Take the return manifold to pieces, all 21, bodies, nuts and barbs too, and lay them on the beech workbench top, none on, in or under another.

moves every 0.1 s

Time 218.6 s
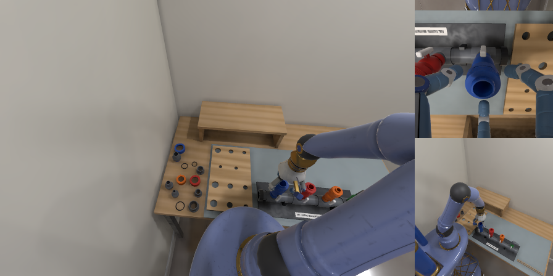C552 R574666322500600500418500558067t500458646i536520647m464521647e576537273

R499514500
R500505500
hold
Rt500503500i497499500m503498500
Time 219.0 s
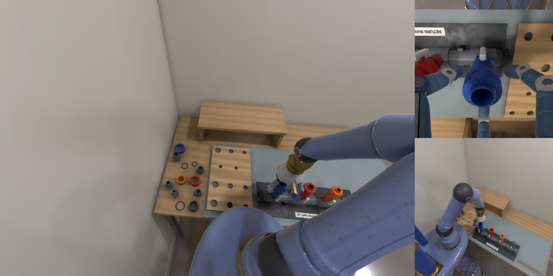C552 R574669322500600500418500558067t500458646i536520647m464521647e578539277

Rt500508500i493496500m508495500
Rt500512500i489494500m511494500
Rt500503499i496498499m504497499
Rt500511497i486492495m514492495
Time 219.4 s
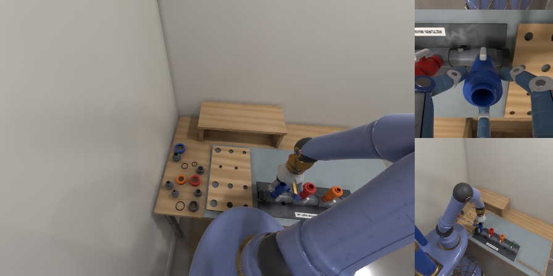C552 R574669322500600500418500558050t500466646i528516646m472516646e578539276

Rt500521492i475486488m525485487
Rt500529487i467481481m533481480
Ri469482482m531481481
hold
Rt500527488i470481482
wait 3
R499497500
R499495500
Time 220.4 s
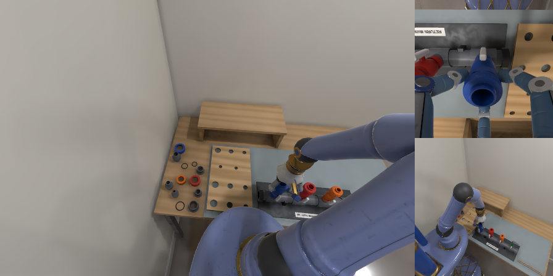C552 R574669322500600500418500558046t500467646i526516645m474516645e577539276

R500493500
R500490500i471480482
R500490500
R500490500
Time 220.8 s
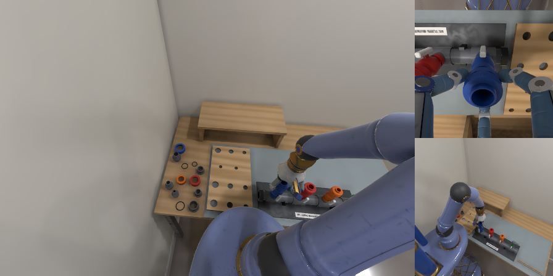C552 R574666322500600500418500558046t500467646i526516645m475516645e576537274

R500488500m529480482
R500488500
R500493500
hold
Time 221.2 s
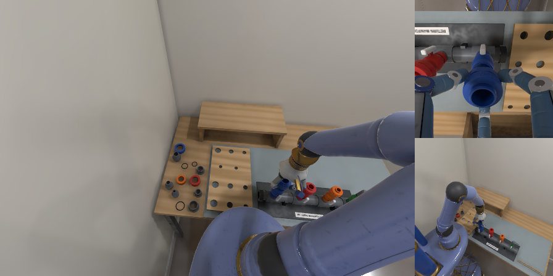C552 R574662322500600500418500558046t500467646i526515645m475516645e573536271

hold
R494490502500499500500
R486484504500498500500i471480482m529479482
R470492509500495500500
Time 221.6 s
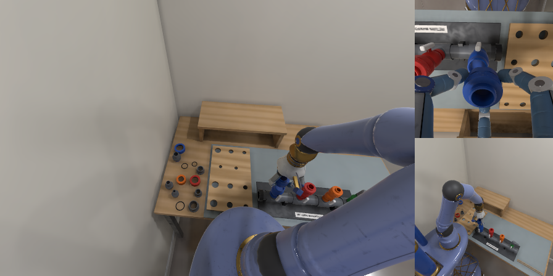C552 R570658323501600500417500556046t500467646i526515645m474516645e569534270

R457507514500493501500
R450515517500492501500
R448516517500492501500
R447516516500492501500e499513539
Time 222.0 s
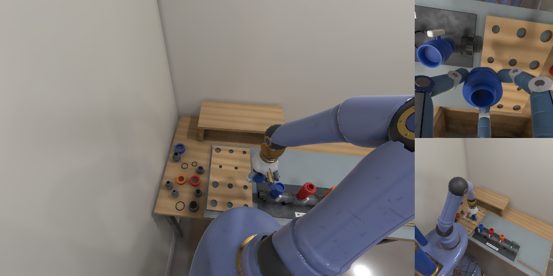C552 R550664330500600500411501546046t500467646i526515645m474516645e568536281

R447517516500491501500i472479482m528478482e496515541
R448517516500491501500e490516542
R448516516501492501500e484517541
R449516516501492501500e480518539
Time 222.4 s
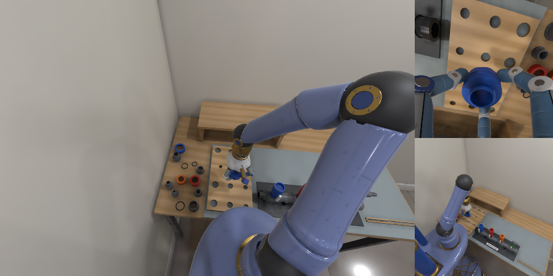C552 R528671337500600500406500535046t500467646i526514645m474516645e564543299

R449516515501492500500e477520538
R448516516500492500500i472481483m528477482e475522536
R448516516500492501500e473523533
R449516516501491501500e471524530
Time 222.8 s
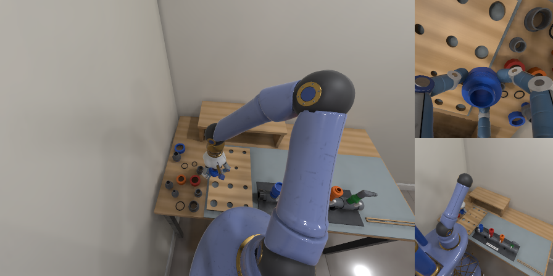C552 R507678343500600499403501524045t500467646i526514645m474515645e554552314

R449516516501491501500e470525528
R450516516501492501500e469527526
R450516516501492501500e469528523
R449515516501492500500e468530520
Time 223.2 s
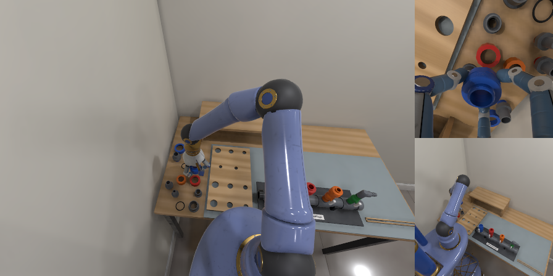C552 R485685350501600499401501511045t500467646i525514645m474515645e540564326

R449515516501492500500
R450516516501492501500i473482484m527477482
R453518516501492501500
R461524513501493501500
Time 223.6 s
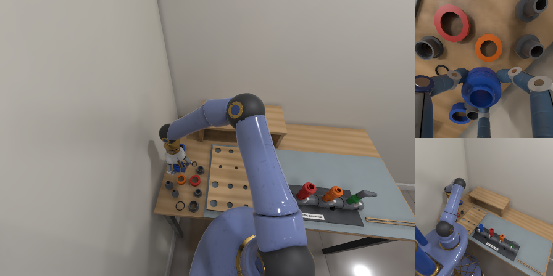C552 R465693356501600499400501500045t500467646i525514645m474515645e526579332

R472528509501495501500
R486526506
R496520503
R500511501
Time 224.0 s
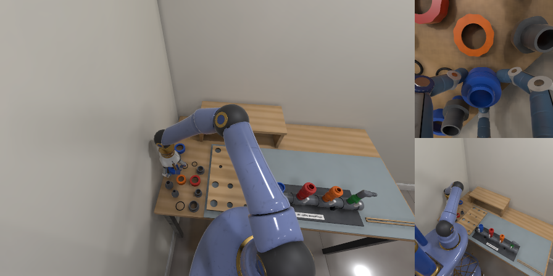C552 R459702358500600500400500497045t500467646i525514645m474515645e518589334

hold
hold
R501501501t500522492i480486490m522481488
Rt500508498i493495497m508493497
Rt500499500i500500501m499500500
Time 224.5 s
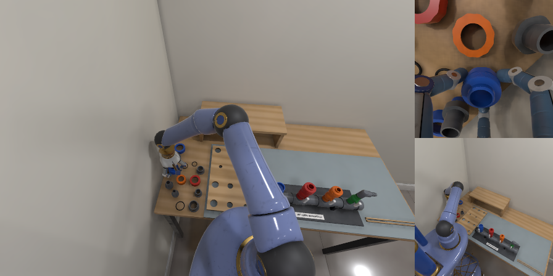C552 R459703358500600500400500497047t500466646i526514645m473516646e518590335

Rt500499500i501501500
Rt500499500i501501500m499501500
Rt500498500i501501500m498501500
Rt500497500i503501500m497501500
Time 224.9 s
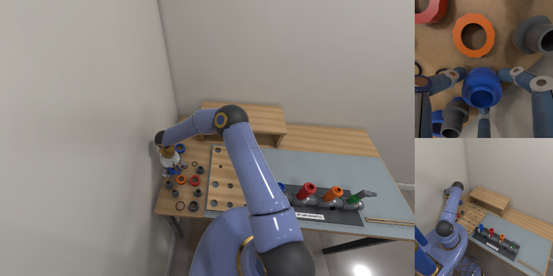C552 R459703358500600500400500497052t500463646i528516645m471517646e518590334

Rt500497500m497501500
Rt500499500
Ri503502500m497502500
Ri504503501m497502501
Rt500500501
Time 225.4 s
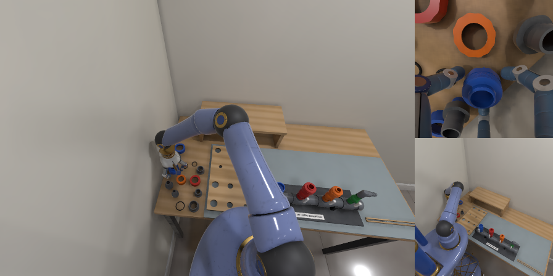C552 R459703358500600500400500497060t500461646i532518646m467519646e518590335

Rt500499501
hold
Ri501501500
R500497500
R501487500
R504476499
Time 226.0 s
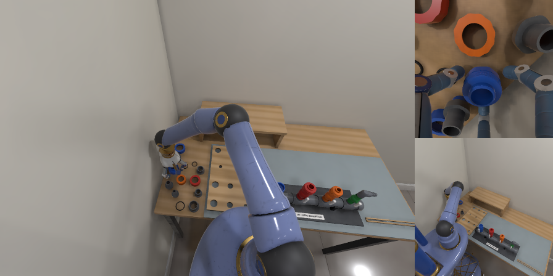C552 R460703358500600500400500497062t500461647i534519646m466520647e519588334

R516467496500502500500e520474496
R530466491500504500500
R543472488500505500500m499500500
R549480486499506500500
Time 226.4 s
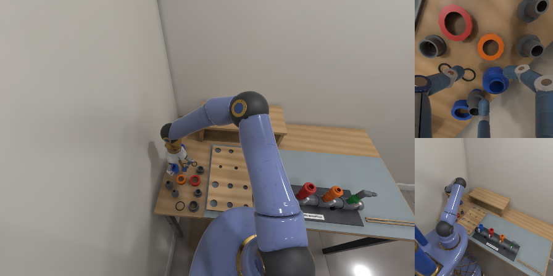C552 R468690356500600501400500501062t500461647i534520646m466520647e529575331

R552485486499507499500
R553486486499507499500
R553486486499507499500
R553486485499507500500e536476480
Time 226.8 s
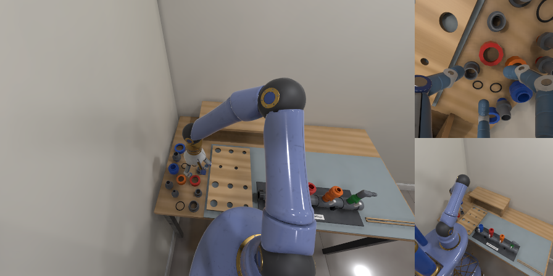C552 R492683350500600501401500511063t500461647i534520646m466520647e543561324

R554486485499507500500
R553486486499507499500
R553486486499507499500
R553487486499507499500
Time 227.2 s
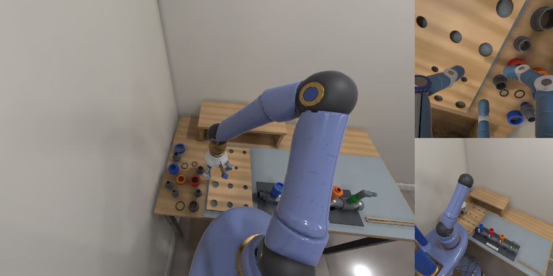C552 R511677344500600501402500520063t500461647i534520646m466520647e556551313

R554487486499507500500
R554486485499507500500
R553486485499507499500
R553486485499507499500e522487464
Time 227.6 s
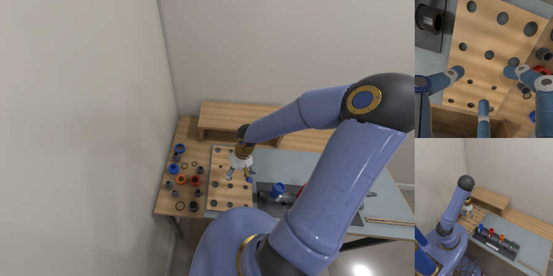C552 R536671337499600500405499531063t500461647i534520646m466520647e567544298

R552486486500507499500e520489464
R553486486500507499500e516490463
R553486486499507499500e512491464
R553486486499507500500
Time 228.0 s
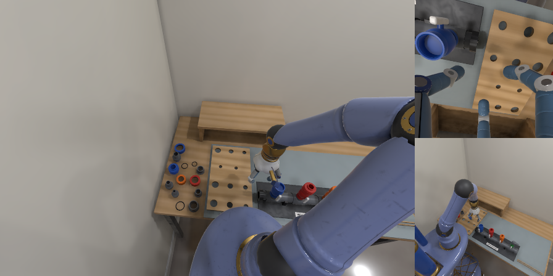C552 R558665331500600500409500541063t500461647i534520646m466520647e574539283

R553486486500507500500
R553486485500507499500
R553486485499507499500
R553486485499507499500
